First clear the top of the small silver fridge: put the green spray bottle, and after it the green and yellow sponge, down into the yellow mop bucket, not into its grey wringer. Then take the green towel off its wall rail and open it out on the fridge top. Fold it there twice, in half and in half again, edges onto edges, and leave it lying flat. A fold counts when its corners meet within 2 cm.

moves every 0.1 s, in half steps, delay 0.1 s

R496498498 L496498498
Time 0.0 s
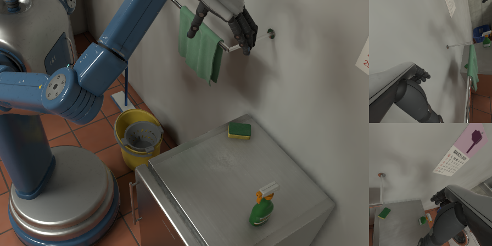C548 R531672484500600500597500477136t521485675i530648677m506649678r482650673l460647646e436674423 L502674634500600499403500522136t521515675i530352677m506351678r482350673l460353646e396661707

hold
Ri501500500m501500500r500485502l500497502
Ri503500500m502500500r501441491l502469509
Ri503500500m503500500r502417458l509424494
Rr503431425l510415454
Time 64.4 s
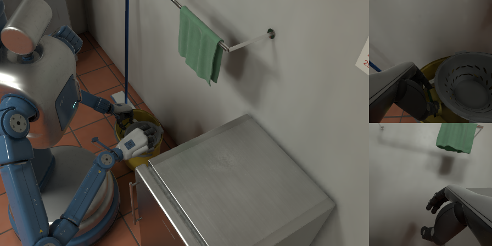C548 R468869553533567567572437528052t521530677i534603678m509603678r486557594l470555584e385852401 L432974659514599490439501421021t522464676i522408678m509436589r485439579l469440572e308859654

L507556493493500500500e529524499
L507552493491502501500
L507548493490502503500
L505544494488504504500
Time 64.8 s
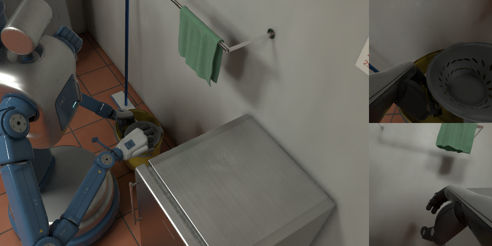C548 R468869553533567567572437528052t521530677i534603678m509603678r486557594l470555584e385852401 L434987657513598484438496422021t522464676i522408678m509436589r485439579l469440572e314864654

L504538495486504505500
L502530496488504504500
L503516498
Lt500493499
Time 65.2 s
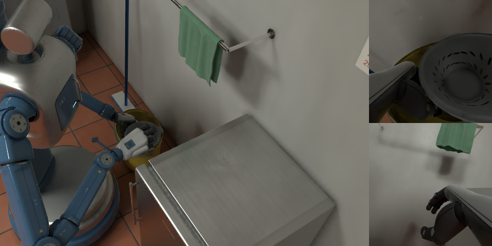C548 R468869553533567567572437528052t521530677i534603678m509603678r486557594l470555584e385852401 L435995656510596475436487424021t522464676i522408678m509436589r485439579l469440572e320865659

hold
hold
L498498501498500501500
L499502498t501492499
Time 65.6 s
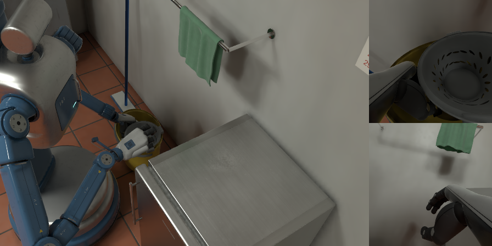C548 R468869553533567567572437528052t521530677i534603678m509603678r486557594l470555584e385852401 L435996656509596475436487424021t521464677i522408678m509436589r485439579l469440572e321866660

L499506498497502500500
L500510497496502501500
L502508499i501508498
L502508499497502502500
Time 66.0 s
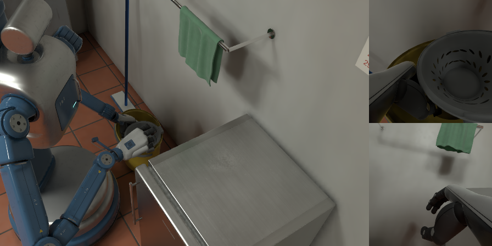C548 R468869553533567567572437528052t521530677i534603678m509603678r486557594l470556584e385852401 L435997655509596473435485425020t522463677i522408678m509436589r485439579l469440572e322865662

L500508500496502501500e514496519
L503506500e514496519
L500506497496500501500e512498513
L500508497
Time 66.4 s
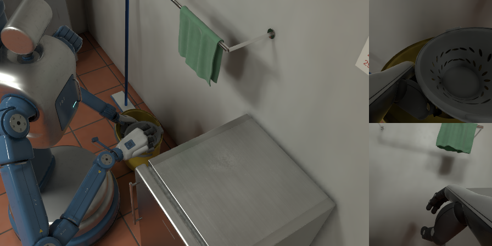C548 R468869553533567567572437528052t521530677i534603678m509603678r486557594l470556584e385851401 L435999655508595470435482426020t522463677i522408678m509436589r485439579l469440572e325865665

L500508500497502502500
hold
hold
hold
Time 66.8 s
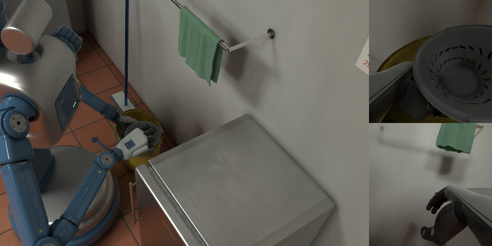C548 R468869553533567567572437528052t521530677i534603678m509603678r486557594l470555584e385851401 L436999655506595468434480427020t522463677i522408678m509436589r485439579l469440572e327865667

Lt500494499i501507499m500500501
Lt500495499i500505499m500500502r500500502l501501501
Lt500503499i500496500m500501507r500500504l501501502
Lt500510500i500486500m499502512r500503510l502504508
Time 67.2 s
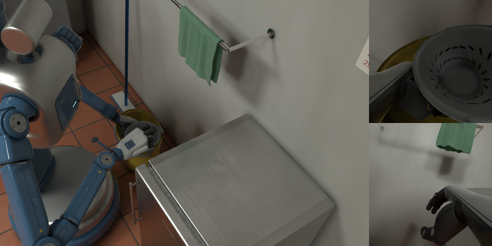C548 R468869553533567567572437528052t521530677i534603678m509603678r486557594l470555584e385851401 L435999655506595468434480427021t522464677i521407678m509436590r485439581l469441573e327865667

Lt500511500i500485500m499501512r500503511l501503510
Lt500509500i500488500
Lm500500503r500501504
Lt500502500i500499500m500500502r500501502l500500502
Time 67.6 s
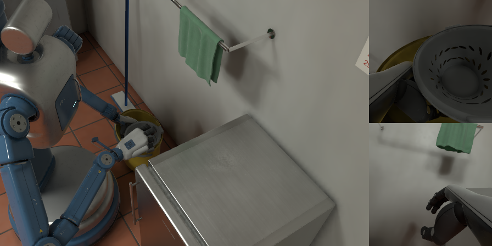C548 R468869553533567567572437528052t521530677i534603678m509603678r486557594l470555584e385851401 L435999655506595468434480427042t521477677i521390678m509438603r486442592l470444583e327865667

Lt500499500m500500502
Lt500499500i500502500
hold
Ll501500500
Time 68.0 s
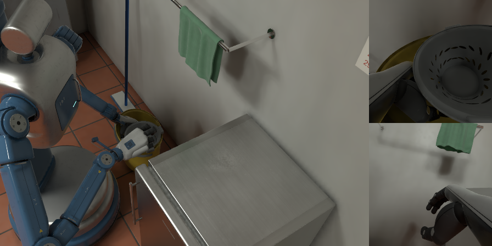C548 R468869553533567567572437528052t521530677i534603678m509603678r486557594l470556584e385851401 L435999655506595468434480427042t521477677i521390678m509438605r486443594l469444585e327865667

hold
hold
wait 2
L502500499
hold
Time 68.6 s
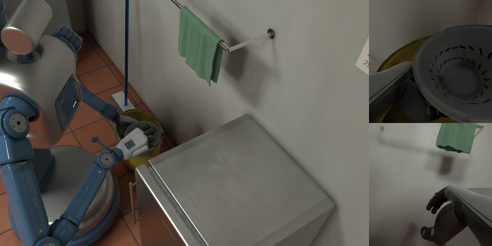C548 R468869553533567567572437528052t521530677i534603678m509603678r486557594l470555584e385851401 L435999655506595468434480427041t521477677i521390678m509438605r486443594l470444585e327865667

hold
hold
L497480502505498496500t500497500i500503500
L495462504513496493500t500493499i500507499m500500497r500499497l500500498
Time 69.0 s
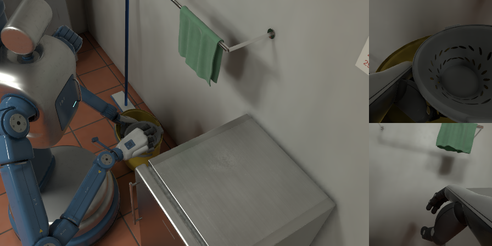C548 R468869553533567567572437528052t521530677i534603678m509603678r486557594l470555584e385851401 L436999655506595468434480427041t521477677i521390678m509438605r486443594l470444585e327865667

L492450506517494493500t500499500i500501500m501500500r500499500l500501500
L495448506517494493500t500499500i500501500m500500501r500500501l500500501
L493448507517494493500t500498500i500502500e455496451
L493446507517494493500t500494499i500507499m500500499r500500499l501499499e460494458
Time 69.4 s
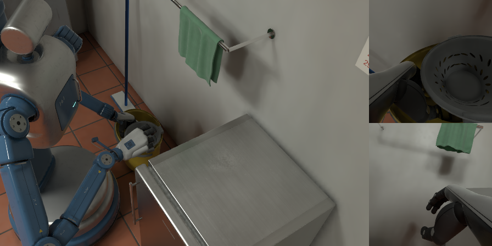C548 R468869553533567567572437528052t521530677i534603678m509603678r486557594l470555584e385851401 L435991657512597479437491423036t521474676i521394678m509438605r486443594l470445585e318865658

L491436509515496497500t500499500i500501500m500500501r501500500l501500500
L490426510513498498500t500499500i500501500m500500501r500500501
L490420510512498499500t501491499i501509499m500500498r500500498l500500498
L487418509509498499500t500500501i500501500m500499500r499500500l499500500e465466506
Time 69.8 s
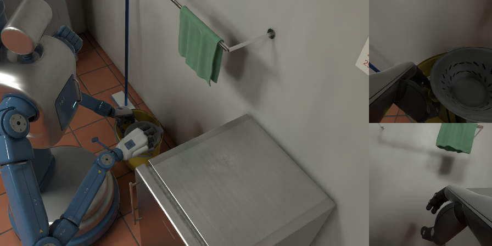C548 R468869553533567567572437528052t521530677i534603678m509603678r486557594l470555584e385852401 L433978659514598489438500421031t521470676i522397678m509438606r486443594l470445585e310861653

L492414506507500500500t500501500i500499500m500500501l500500501
L496410505t499503501i499497501
L498408501r500500501l501500500e478460528
L498412501e482458533
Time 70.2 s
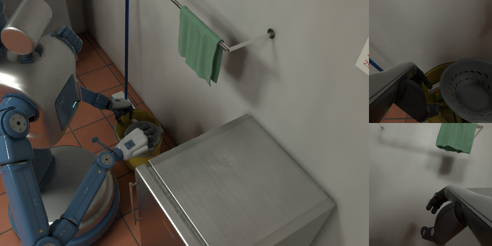C548 R468869553533567567572437528052t521530677i534603678m509603678r486557594l470556584e385852401 L431961661514599494439504421029t521469677i522398678m509438606r485443594l470445585e303854654

L502428499e487468527
L502448499e492478520
L499472498e497488512
Le499494506
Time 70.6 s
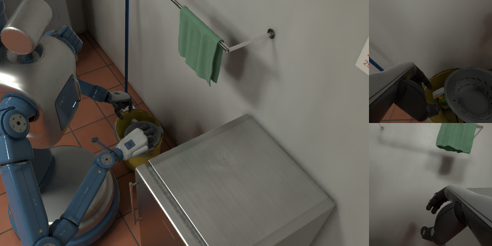C548 R468869553533567567572437528052t521530677i534603678m509603678r486557594l470555584e385852401 L431948661514599494439504421029t521468677i522398678m509438606r486443594l470445585e300848659

L500498500
hold
Ri500501500
Rt500495501i499507502m500495497
Rt500482502i496522503m498476482
Rt500469501i495535500m498462456
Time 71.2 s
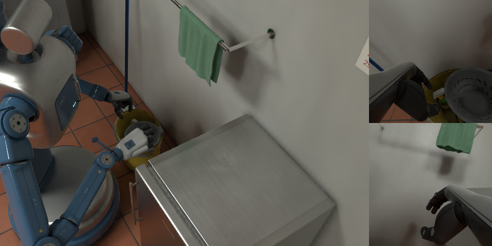C548 R468869553533567567572437528053t521529677i534605679m509602677r486557594l470555584e385851401 L431947661514599493439504421029t521468677i522398678m509438606r486443594l470445585e300847660

Rt501467499i492531498m500467444
Rt501477498i492519497m501485455
Rt500485497i493510497
Ri497505498m501499492
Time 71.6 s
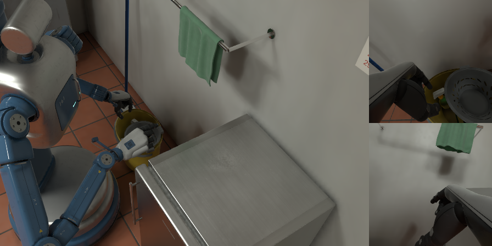C548 R468869553533567567572437528089t522492677i525644678m508561617r486557594l470555584e385851401 L431947661514599493439504421029t521468677i522398678m509438606r486443594l470445585e300847660

Rm501501494
hold
Rm500501497
hold
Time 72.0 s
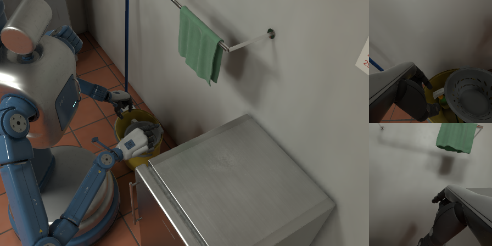C548 R468869553533567567572437528098t521485675i522646677m509562606r486557594l470555584e385851401 L431947661514599493439504421029t521468677i522398678m509438606r486443594l470445585e300847660

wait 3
R497490500e502492499 L500490500e500494500
R497480500e502482499 L500480500e500482500
R499468498e500468500 L500468500e500470500
R500458500e500460500 L499458498e500460500
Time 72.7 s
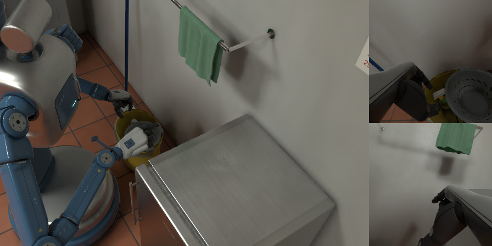C548 R468868553533567567572437528098t521485675i522646677m509562606r486557594l470556584e385850401 L431945661514599493439504421029t521468677i522398678m509438606r486443594l470445585e300845660

R500448500e504452499 L499448498e498454501
R498442501e506450498 L497444500e498452501
R497446500e503450498 L498446501e498452501
R497450500e500454500 L498452501e501454502
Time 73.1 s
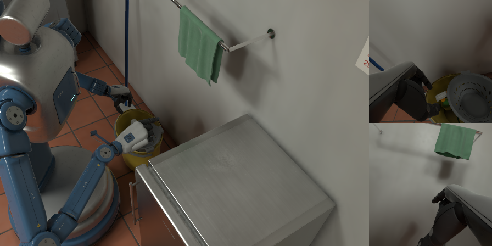C548 R468856553533567567572437528098t521485675i522646677m509562606r486557594l470555584e386841401 L431934661514599493439504421029t521468677i522398678m509438606r486443594l470445585e299836660

R499454498e500456500 L500454500e501456502
R499454498e500456500 L499454498e500456500
R499456498e500456500 L499456498e500456500
R497456500e500456500 L498456501e500456500
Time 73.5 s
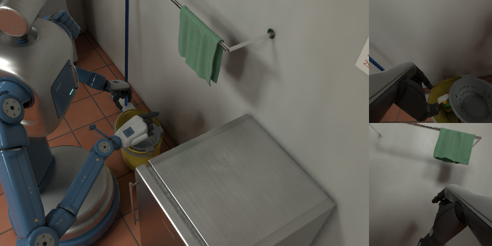C548 R468847553533567567572437528098t521485675i522646677m509562606r486557594l470555584e386831400 L431925661514599493439504421029t521468677i522398678m509438606r486443594l470445585e299827660

R498454501e500458500 L498454501e500456500
R498454501e498458501 L498454501e500456500
R497456500e500456500 L499456498e500456500
R497458500e500456500 L499458498e502458499
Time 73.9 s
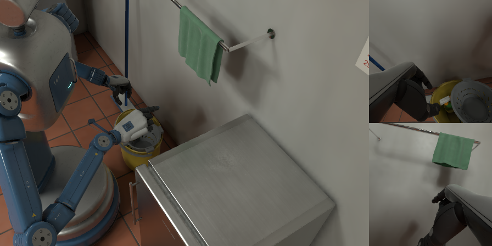C548 R468838553533567567572437528098t521485675i522646677m509562606r486557594l470555584e386823401 L431916661514599493439504421029t521468677i522398678m509438606r486443594l470445585e299818660

R499454498e500456500 L500454500e500456500
R500454500e500456500 L498454501e500456500
R499452498e500456500 L498454501e500456500
R497454500e500456500 L497456500e500456500
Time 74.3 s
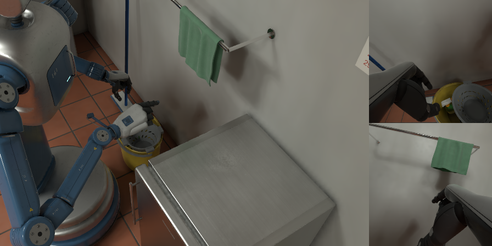C548 R468829553533567567572437528098t521485675i522646677m509562606r486557594l470555584e386813400 L431907661514599493439504421029t521468677i522398678m509438606r486443594l470445585e299809660

R497454500e500456500 L499454498e500456500
R497460500e498458501 L499458498e502458499
R497468500e494462502 L500468500e503462498
R497480500e494476502 L498480501e503476498
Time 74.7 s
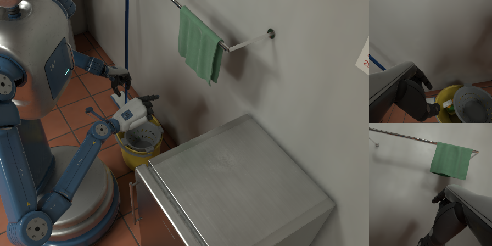C548 R468821553533567567572437528098t521485675i522646677m509562606r486557594l470555584e386805400 L431899661514599493439504421029t521468677i522398678m509438606r486443594l470445585e299800660

Le502490499
L499496498
R500496500
hold
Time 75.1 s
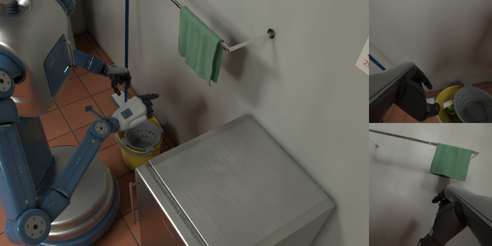C548 R468820553533567567572437528098t521485675i522646677m509562606r486557594l470555584e385802401 L431897661514599493439504421029t521468677i522398678m509438606r486443594l470445585e300797660

hold
hold
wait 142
R514486495498492497500t500507501i500496501 L515488484498508501500t500498500i500502500
R532472489495484496500t500511501i500492501 L531476468494516502500t500494499i500506499m500500498r500500499l500500499
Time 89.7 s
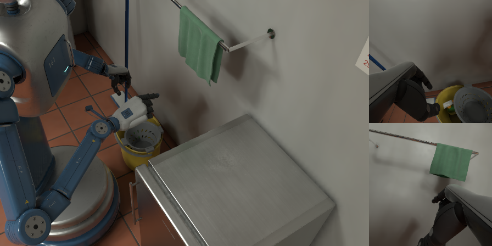C548 R468819553533567567572437528098t521485675i522646677m509562606r486557594l470555584e385802401 L431897661514599493439504421029t521468677i522398678m509438606r486443594l470445585e300797660

R550458484494478495500t500512501i500491500e568422471 L546464454492524503500t501498500i500502500m500500499r501500500l501500500e546492570
R556452482493476493500t500511500i500493499e571414471 L551462451491526504500t500496499i500504499e558488584
R554450483491474491500t500510500e570408474 L553462450491528504500t500501500i499500500m500500501e565490584
R550452484494476492500t500510500i500495499e566406479 L546464454491526504500r499500500e565490576
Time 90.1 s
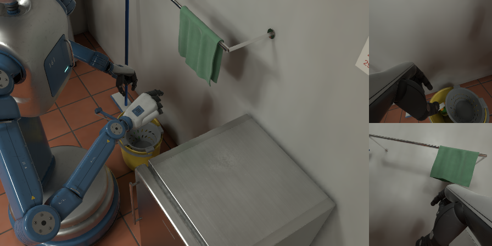C548 R478811550526569568564435541075t522501677i522632679m509562606r486557594l470555584e396789396 L441890651511599487427499432022t521464676i522403678m509439605r487443594l470445585e307796671

R547456483496478491500t500510500i500493500e563406484 L542466455491524504500i500499500e566490571
R549456482496478491500t500511500i500491500e562400487 L543466454490524503500e572490569
R558450478498476484500t500511500i500490500e561400493 L555460446488530504500e592488579
R566446475504474478500t500510500i500489500e554412500 L565452436486536505500e615484587
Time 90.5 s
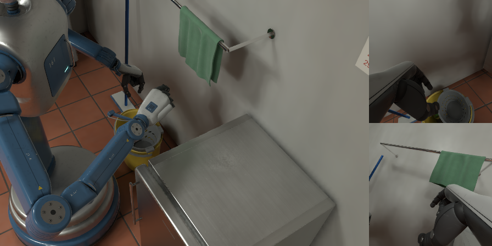C548 R488803547520569569552433553057t522514677i522622678m509562606r486557594l470556584e409770393 L450884641505598480416493446024t521465676i522402678m509439605r486443594l470445585e320795685

R563452474507474475500t500510500i500489500e540446508 L571446431486538505500e632482587
R558458478511478475500t500509500i500489500e528484515 L570446430486538505500e639476580
R552464480515482472500t500509500i500490500e520516520 L568442431486538501500e636470569
R548468480518484470500t500509500i500490500e515534524 L567438432486538498500
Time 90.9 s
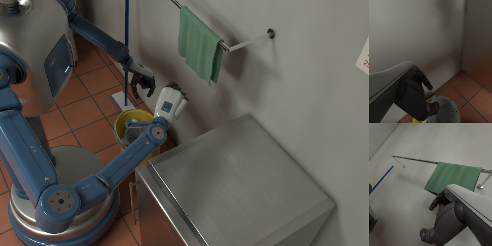C548 R501793543520562576529422556038t522526677i522608678m509562606r486557594l470556584e417759394 L463874627495596472405487471024t521465676i522401678m509439605r486443594l470445585e345792701

R542474482521486470500t500507500i500494500 L563434437485538493500
R538476485521486470500t500503500i499494500 L557430442485536486500
R538478485522488469500i499497500 L548430453486532481500
R538478485523488471500t500505499i500492499m500500498r500500498l501500499 L536432461485528476500
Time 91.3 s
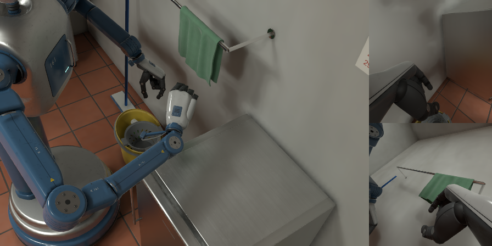C548 R510787540522547585506412547026t521533677i522600678m509562606r486557594l470556584e420766398 L476861615493594466400491497024t521465676i522401678m509439605r486443594l470445585e368785711

R537482486522488472500t500501500i500499500m500501500r499500500l501500500 L526434474485524469500
R537480486522488472500m500500501 L514440482485520466500
R536478489523490471500r500500501l500500501 L504446492486516463500
R536480489525490472500 L499450498486512463500
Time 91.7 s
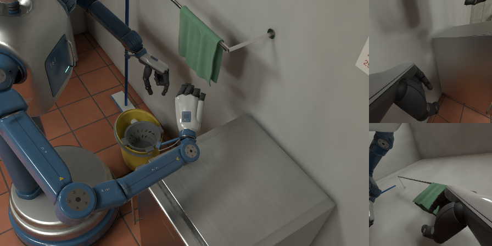C548 R517783538523531592486407535023t521535677i522598678m509562605r485557594l470555584e425774407 L481850610503591459401509512024t521465676i522401678m509439605r486443594l470445585e370777715

R535482490525490472500 L495454504486510463500
R535482490525490472500 L495456504487508462500
R533482491525490472500 L496458505487508462500
R533482494525490472500 L495460504487510462500
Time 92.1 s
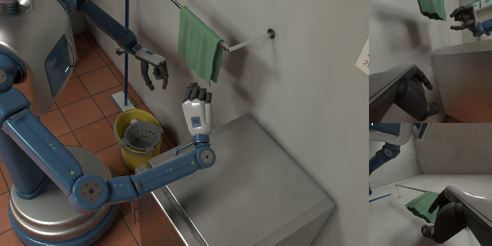C548 R525777535519508598463408515024t521535677i522598679m509561606r486557594l470555585e432780419 L482839609525583450409538519024t521465676i522401678m509439605r486443594l470445585e357776714

R531482495526490474500 L495462504487510462500
R531482495526490474500 L496460505487510462500
R529482496524492475500 L496460505486510463500
R526482498522492476500 L498460504486510463500
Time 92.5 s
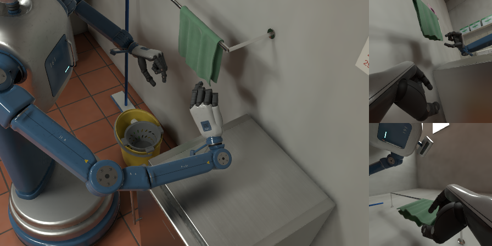C548 R531773533513490599447415498024t521535677i522598679m509561606r486557594l470555585e443783436 L483831610539572443422559521024t521465676i522401678m509439605r486443594l470445585e348776712

R520486500517494483500 L497462502487510462500
R513488501511496487500 L497462502487510462500
R504492499505498494500 L497462502487510462500
L498462501487510462500
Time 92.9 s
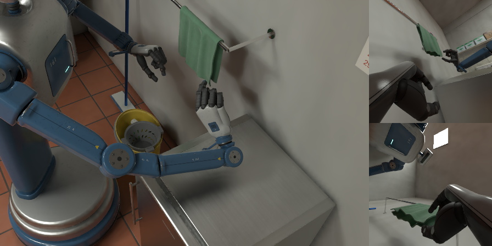C548 R535769533506476597436425485024t521535677i522598679m509561606r486557594l470555585e451781453 L483821610553553434444581519024t521465676i522401678m509439605r486443594l470445585e345778709

L500462503489512464500
L500460503489512464500
L501460504489512464500e525542484
L501460502487512462500e528548480
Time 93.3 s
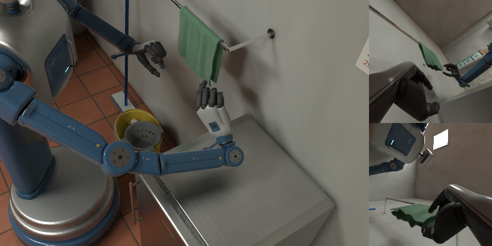C548 R535769533505475597436425484024t521535677i522598679m509561606r486557594l470555585e452780454 L483813611559535428465592517024t521465676i522401678m509439605r486443594l470445585e347784707

L501460502487512462500e534546483
L503458500487510462500e540540484
L504456499489510464500e544542483
L506452495490510463500
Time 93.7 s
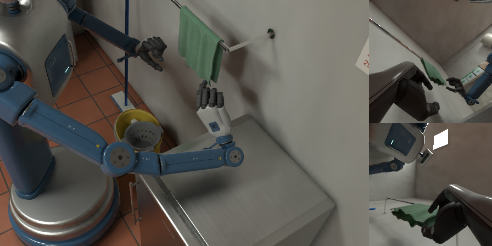C548 R535769533506475597436425485024t521535677i522598679m509561606r486557594l470555585e452780454 L484803611560511421495599510024t521465676i522401678m509439605r486443594l470445585e352792703

L510450490492510461500
L515448484492508461500
L520446476495506462500
L525444470496504461500
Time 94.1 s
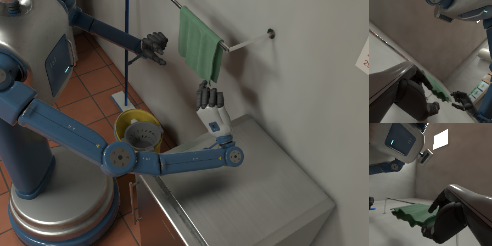C548 R535769533506475597436424485024t521535677i522598679m509561606r486557594l470555585e452780454 L487792609556490418522597504024t521465676i522401678m509439605r486443594l470445585e361801699

L528442460498504460500
L532442455499502461500
L533444454500500463500
L531448458500498466500
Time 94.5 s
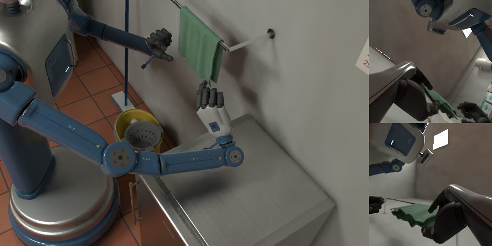C548 R535770533506475597436424485024t521535677i522598679m509561606r486557594l470555585e452780454 L492782602551476417546589502024t521465676i522401678m509439605r486443594l470445585e376810693

L524458465500498473500
L515470477502498482500
L506482488500500490500
hold
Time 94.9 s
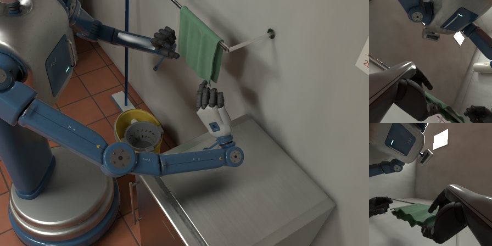C548 R535770533506475597436424484024t521535677i522598679m509561606r486557594l470555585e452780454 L498772595545466418563577503024t521465676i522401678m509439605r486443594l470445585e389815687

hold
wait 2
L496498498
R494498499 L495498496
hold
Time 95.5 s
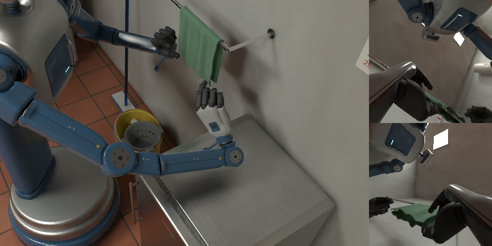C548 R535770533506475597436425484024t521535677i522598679m509561606r486557594l470555585e452780454 L498772595545465418563577502024t521465676i522401678m509439605r486443594l470445585e390816686

L496498498
R496496498
hold
L499496496
L508490484
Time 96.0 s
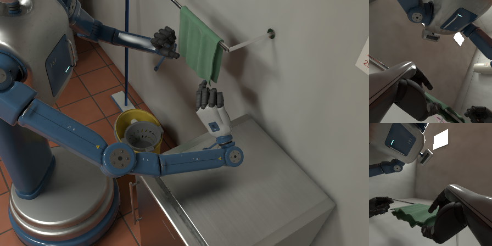C548 R535770533506475597436425484024t521535677i522598679m509561606r486557594l470555585e451780453 L498772595545465418563577502024t521465676i522401678m509439605r486443594l470445585e390816686

L516484471
L523480464
L523480466
L515482477
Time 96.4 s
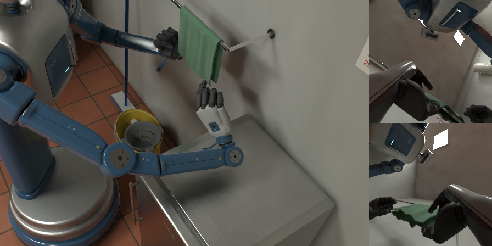C548 R535770533506475597436425484024t521535677i522598679m509561606r486557594l470555585e451780453 L501770590545465418564577502024t521465676i522401678m509439605r486443594l470445585e394817684

L506482488
L499476496
L495472496
L495468496
